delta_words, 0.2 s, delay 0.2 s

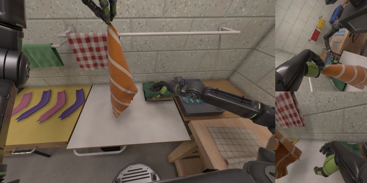R 90 406 392, -75 66 -4, -9 -5 99, 54, tips 15 12 124, 22 82 125, 4 82 125, -13 82 121, -27 84 110. L -93 40 335, 29 93 23, -90 18 39, 0, tips 15 -48 121, 22 -55 125, 4 -57 124, -12 -52 121, -28 -54 109. Base. Head -8 45. Camera 588, 0 71 71, 100 0 0

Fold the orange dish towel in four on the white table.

R open 1t500500500i500500500m500500500r500500500 L right 0t502491496i499508496m500503498r500500500l500500500 B500500500 E499500
